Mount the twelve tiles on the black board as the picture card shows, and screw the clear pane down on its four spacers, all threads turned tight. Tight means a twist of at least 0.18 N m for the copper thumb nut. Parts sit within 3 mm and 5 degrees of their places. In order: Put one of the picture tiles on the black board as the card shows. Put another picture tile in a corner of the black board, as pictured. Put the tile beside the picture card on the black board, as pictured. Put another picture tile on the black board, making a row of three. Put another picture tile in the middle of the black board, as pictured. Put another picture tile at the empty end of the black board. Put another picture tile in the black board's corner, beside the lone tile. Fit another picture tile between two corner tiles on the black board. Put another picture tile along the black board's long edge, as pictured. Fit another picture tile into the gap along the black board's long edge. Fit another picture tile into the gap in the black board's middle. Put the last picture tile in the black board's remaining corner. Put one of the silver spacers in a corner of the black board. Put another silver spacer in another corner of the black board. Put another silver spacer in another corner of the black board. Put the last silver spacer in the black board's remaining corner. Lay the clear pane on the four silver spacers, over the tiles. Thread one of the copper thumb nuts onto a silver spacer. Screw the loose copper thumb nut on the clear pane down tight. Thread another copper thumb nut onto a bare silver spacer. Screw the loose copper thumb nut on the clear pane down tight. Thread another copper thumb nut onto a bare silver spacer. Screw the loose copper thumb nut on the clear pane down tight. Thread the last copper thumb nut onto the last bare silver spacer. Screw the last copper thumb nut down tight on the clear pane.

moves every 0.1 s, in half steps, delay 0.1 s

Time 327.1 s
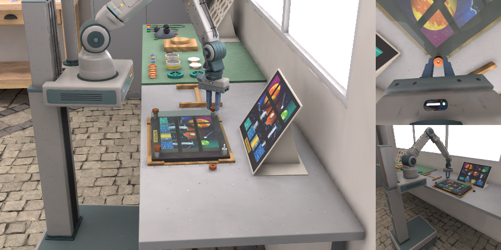C524 R527691715501600500421501561023e485564753

R501500502500622500500
R501500502500624500500
R499500503500624500500
R499500503500622500500
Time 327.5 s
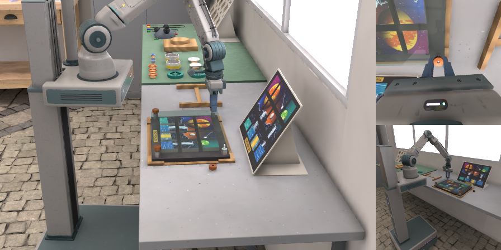C524 R527691715500600499498501600023e488570764

R499502503500620500500
R499500503500604500500
R501500502500580500500
R501500502500546500500e504518518
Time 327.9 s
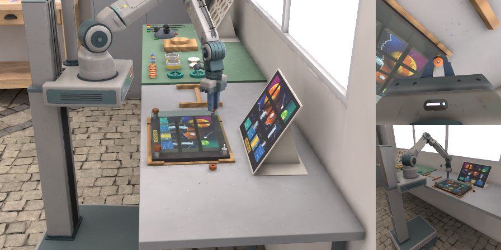C524 R527691715500600499569501572023e489575771

hold
hold
hold
R501500502500474500514
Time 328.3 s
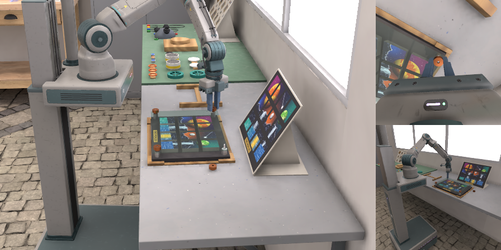C524 R527691715500600499579501562023e489578774

R500500500500444500511
R499500503500412500500
R498500501500388500500
R499500498500378500500
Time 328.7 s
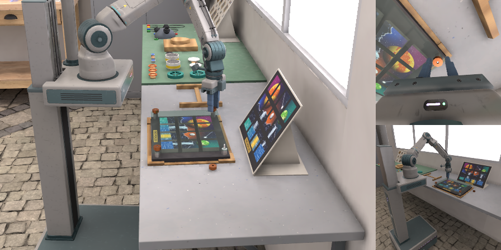C524 R527691715500600499543501590034e489575771

R499500498500376500500
R499500498500376500500
R498500501500376500500
R500500500500376500500
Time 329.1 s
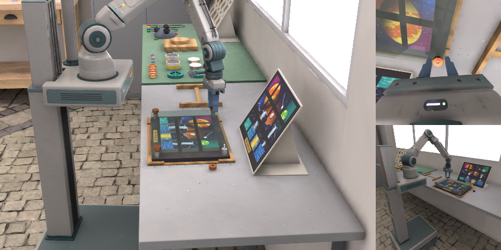C524 R527691715501600499457501590034e487568761

R500498500500376500500e492480460
R499498498500376500500
R500500500500376500500
R499500498500376500500
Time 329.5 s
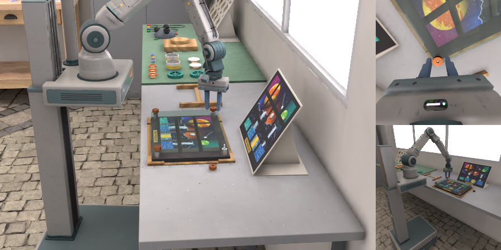C524 R527691715501600500403501523034e485563752

R500498500500376500500
R500498500500376500500
R500500500500376500500
R500500500500376500500
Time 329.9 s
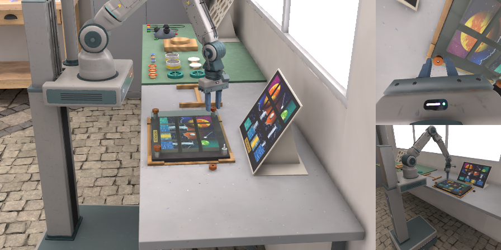C524 R527691715501600500421501438034e483560742

R500500500500376500500
R500500500500378500500
R500500500500378500500
R502500499500376500500
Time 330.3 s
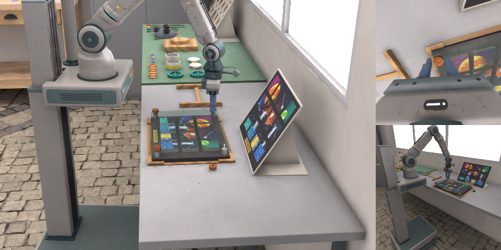C524 R527691715500600501498501400034e481558732

R502500499500376500500
R500500500500376500500
R498500501500378500500
R498500501500378500500
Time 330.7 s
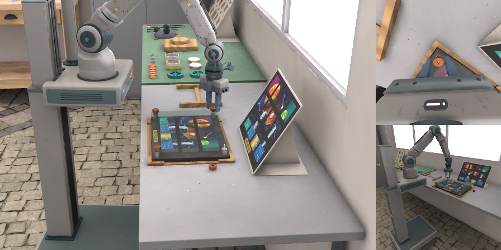C524 R527691715500600501577501437034e478559722

R500500500500376500500
R500500500500376500500
R500500500500380500500
R500500500500398500500
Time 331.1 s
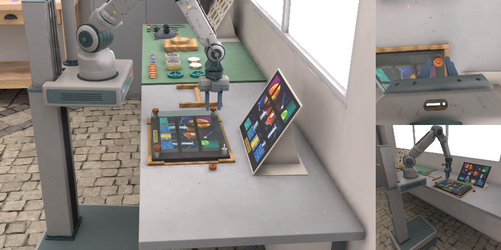C524 R527691715499600500598501520034e476560713

R499500498500422500480e493506477
R500500500500456500500
hold
R500500500
